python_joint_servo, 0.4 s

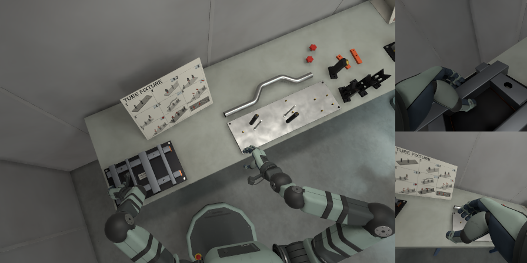R joints 152 40 58 130 53 1 22, 457 -100 301, 11 43 -89, 98 -21 1, 47, tips 12 10 105, 18 69 105, 3 69 106, -11 69 102. L joints 127 32 -2 108 45 21 80, 456 503 47, 44 8 -90, 20 -98 1, 46, tips 13 -10 104, 18 -69 105, 4 -68 105, -11 -69 102. Torso joints 752. Base. Camera 348 106 1258, 26 -3 -97, -16 -99 -1
right.servo_j([2.661, 0.694, 1.009, 2.271, 0.927, 0.009, 0.385])
right.gripper.move(0.047)
right.move_thumb(0.012, 0.010, 0.105)
right.move_index(0.018, 0.069, 0.105)
right.move_middle(0.003, 0.069, 0.106)
right.move_ring(-0.011, 0.069, 0.102)
left.servo_j([2.220, 0.562, -0.031, 1.884, 0.790, 0.363, 1.405])
left.gripper.move(0.046)
left.move_thumb(0.013, -0.010, 0.104)
left.move_index(0.018, -0.069, 0.105)
left.move_middle(0.004, -0.068, 0.105)
left.move_ring(-0.011, -0.069, 0.102)
torso.move(0.752)
base.move(0.000, 0.000, 0.000)

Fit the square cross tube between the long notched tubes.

right.servo_j([2.662, 0.694, 1.010, 2.272, 0.928, 0.009, 0.386])
left.servo_j([2.458, 0.566, -0.105, 2.026, 0.832, 0.321, 1.364])
left.gripper.move(0.051)
left.move_thumb(0.013, -0.006, 0.104)
left.move_index(0.018, -0.072, 0.105)
left.move_middle(0.004, -0.072, 0.105)
left.move_ring(-0.011, -0.073, 0.102)
